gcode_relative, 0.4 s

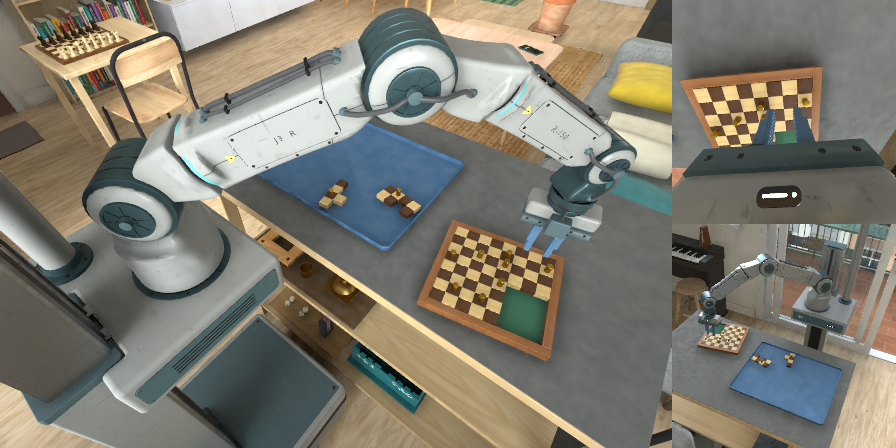R 534 -470 82, 0 0 -100, 19 -98 0, 25. Base. Camera -40 -448 637, 50 44 -74, 64 -77 -3

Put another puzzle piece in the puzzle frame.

G91 G1 X-14.9 Y82.7 Z1.0 A-0.2 B0.1 C-0.8 S25.5
